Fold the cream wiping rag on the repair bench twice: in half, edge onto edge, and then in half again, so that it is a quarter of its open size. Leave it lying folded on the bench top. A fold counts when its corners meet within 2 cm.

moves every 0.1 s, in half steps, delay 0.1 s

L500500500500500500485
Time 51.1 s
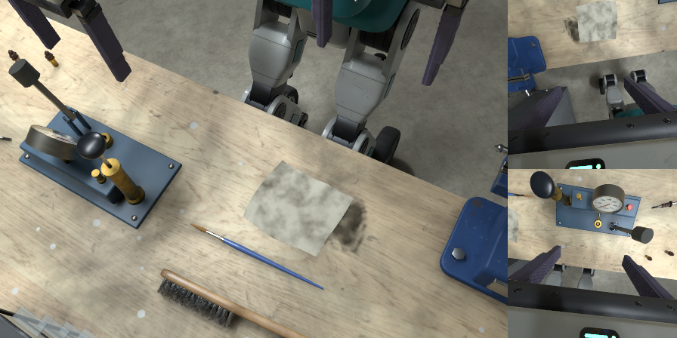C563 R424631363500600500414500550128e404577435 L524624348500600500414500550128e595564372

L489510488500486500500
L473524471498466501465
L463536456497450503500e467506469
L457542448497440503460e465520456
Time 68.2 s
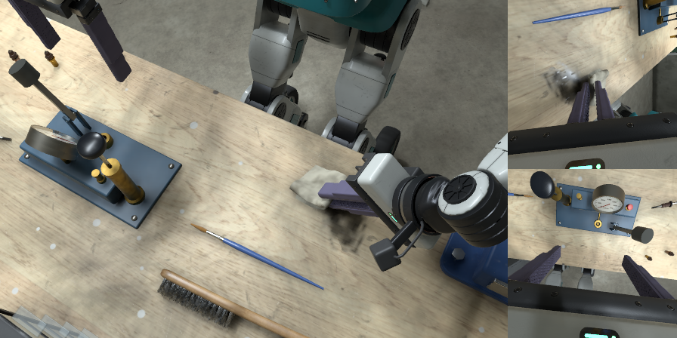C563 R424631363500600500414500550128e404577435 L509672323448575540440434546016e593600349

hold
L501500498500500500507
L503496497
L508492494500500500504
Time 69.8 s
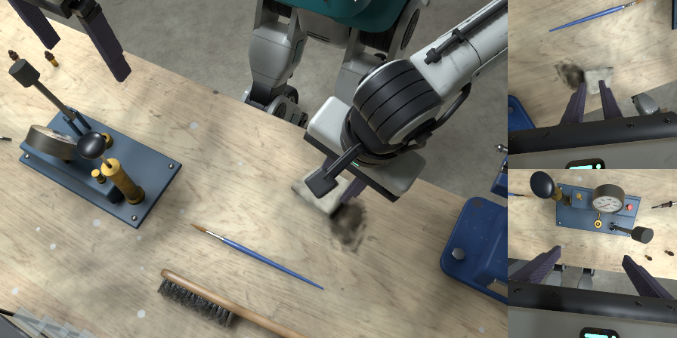C563 R424631363500600500414500550128e404577435 L510662322485598511422482560027e585581353

L480516519485500479500e454490493
L483516514488502484500e463500491
L489510507494502492500e481502494
L497504503499500498500e495502496
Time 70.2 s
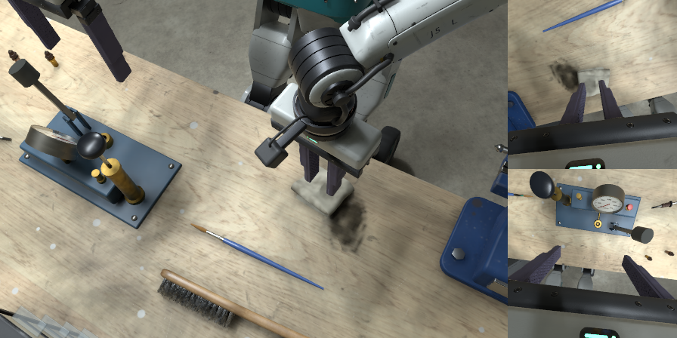C563 R424631363500600500414500550128e404577435 L506665326500600500421500561027e574577352

hold
hold
L498510499
L497522497
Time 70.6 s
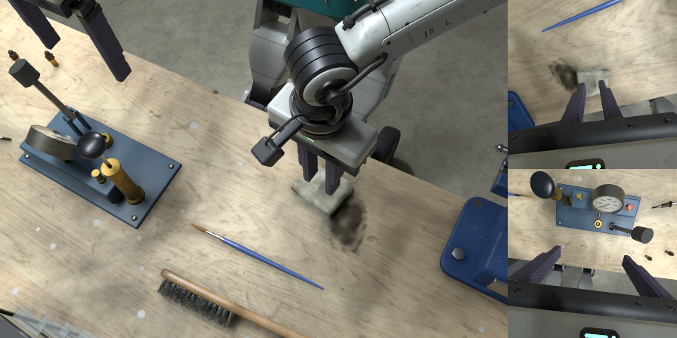C563 R424631363500600500414500550128e404577435 L506666326500600500421500561027e574577352

L497528495
L497526495
L500522494
L502520494
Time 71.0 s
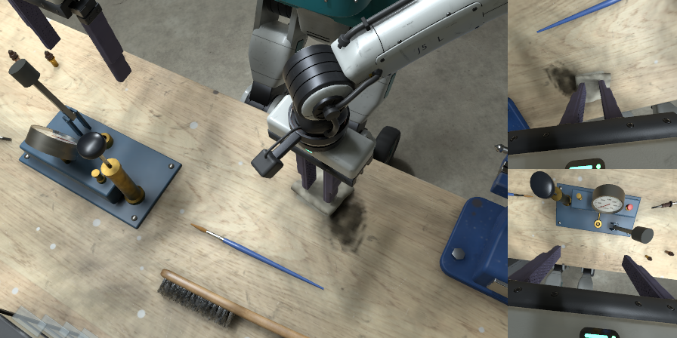C563 R424631363500600500414500550128e404577435 L506671325500600500421500561027e572579350

L502516494
L501512496500500500497
L502510499500500500509
hold
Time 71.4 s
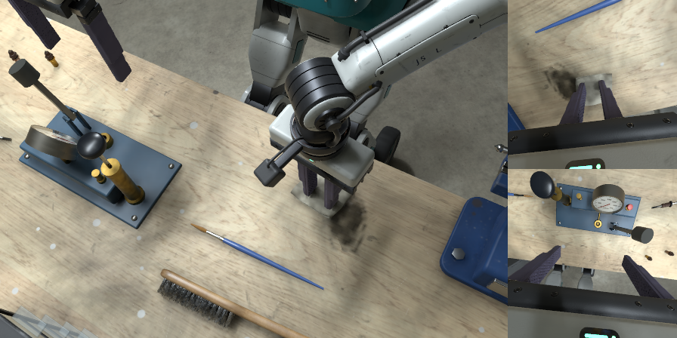C563 R424631363500600500414500550128e404577435 L506675324500600500421500561027e572580349

L500504500
L500504500
hold
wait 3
L500490500
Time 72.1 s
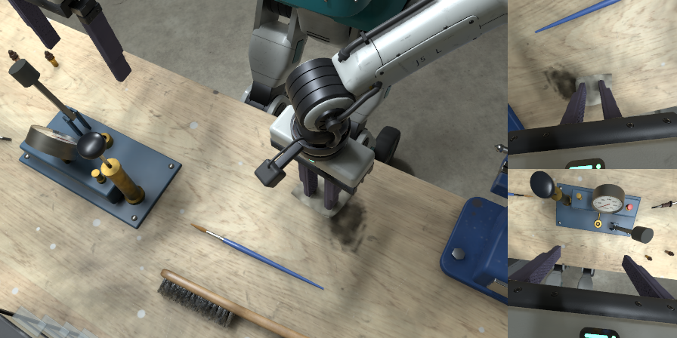C563 R424631363500600500414500550128e404577435 L506675324500600500421500561026e572580349

L500476500
L500462500
L500452500500500500521
L500442500
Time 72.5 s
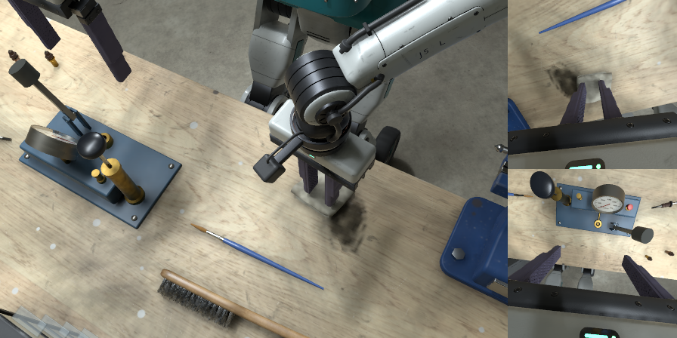C563 R424631363500600500414500550128e404577435 L506670324500600500421500561026e572579350

L500434500500500500540e512488510
L500428500500500500540e510490509
L500428500500500500540
L498438501500500500532e502490507
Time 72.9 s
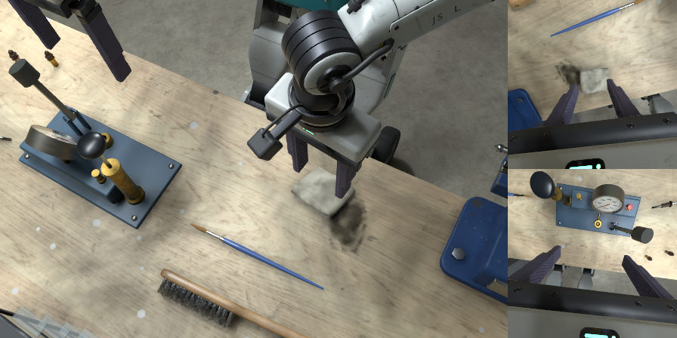C563 R424631363500600500414500550128e404577435 L506656324500600500421500561068e575576353

L500452500e502502499
L502476499e501506496
L500494500
hold
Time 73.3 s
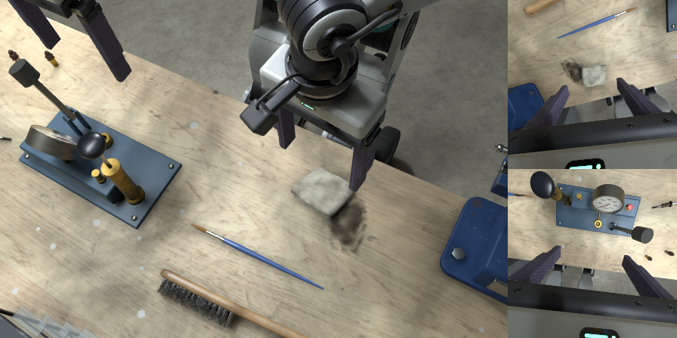C563 R424631363500600500414500550128e404577435 L506646324500600500421500561100e576575353

L500500500
hold
hold
hold
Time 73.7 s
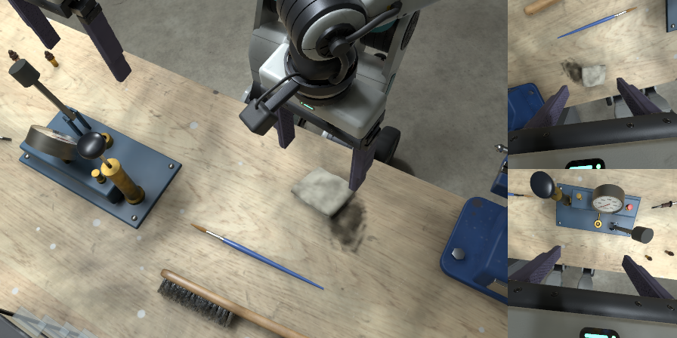C563 R424631363500600500414500550128e404577435 L506645324500600500421500561100e575575353

hold
hold
hold
hold
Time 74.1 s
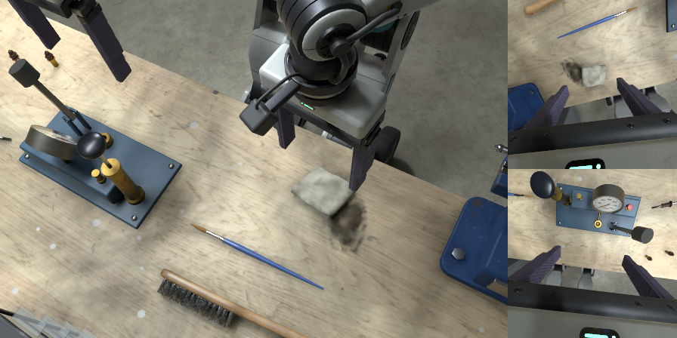C563 R424631363500600500414500550128e404577435 L506645324500600500421500561100e575575353

done
